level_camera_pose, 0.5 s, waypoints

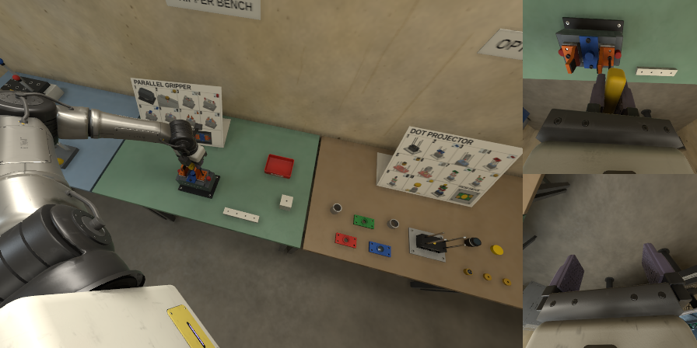R 469 532 -236, 0 100 0, 71 0 -71, 94. L -249 715 397, 0 100 0, 92 0 -39, 17. Base. Head 45 64. Camera 941, 0 90 44, 100 0 0
R617633191500600500571500429094 L438679349500600500592500461017 B500500500 E500500

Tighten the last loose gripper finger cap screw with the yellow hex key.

L437679349500600500570500572008
